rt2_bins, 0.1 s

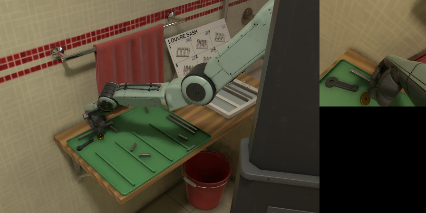R 314 650 13, 3 2 -100, 70 71 3, 0, tips 22 46 129, 25 67 131, 8 53 83, -13 48 74. Base. Camera -695 205 832, 82 15 -55, 18 -98 0

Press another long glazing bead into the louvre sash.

0 131 123 128 128 128 130 255 129 129 128 128 128 128 128 128 127 128 128 127 128 128 128
